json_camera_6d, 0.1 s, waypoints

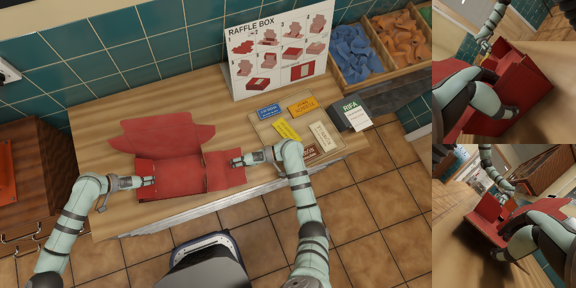R 81 81 996, -57 31 76, -81 -8 -58, 26, tips 13 19 104, 18 57 106, 3 58 105. L -265 142 968, 17 12 98, -96 23 14, 47, tips 13 -15 104, 18 -75 105, 4 -75 106. Base. Camera 1010, 1 -30 -95
{"right": {"position": [0.081, 0.081, 0.996], "rotation": [0.121, 0.948, -0.295, -0.814, -0.075, -0.576], "gripper": 0.026, "thumb": [0.013, 0.019, 0.104], "index": [0.018, 0.057, 0.106], "middle": [0.003, 0.058, 0.105]}, "left": {"position": [-0.265, 0.142, 0.968], "rotation": [0.209, 0.966, -0.154, -0.962, 0.231, 0.144], "gripper": 0.047, "thumb": [0.013, -0.015, 0.104], "index": [0.018, -0.075, 0.105], "middle": [0.004, -0.075, 0.106]}, "base": [0.000, 0.000, 0.000]}

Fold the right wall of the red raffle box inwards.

{"right": {"position": [0.079, 0.080, 0.993], "rotation": [0.122, 0.948, -0.295, -0.830, -0.066, -0.554], "gripper": 0.020, "thumb": [0.013, 0.022, 0.104], "index": [0.018, 0.053, 0.106], "middle": [0.003, 0.054, 0.105]}, "left": {"position": [-0.267, 0.142, 0.970], "rotation": [0.209, 0.965, -0.157, -0.963, 0.231, 0.141], "gripper": 0.033, "thumb": [0.014, -0.022, 0.103], "index": [0.017, -0.067, 0.105], "middle": [0.004, -0.070, 0.106]}, "base": [0.000, 0.000, -0.001]}
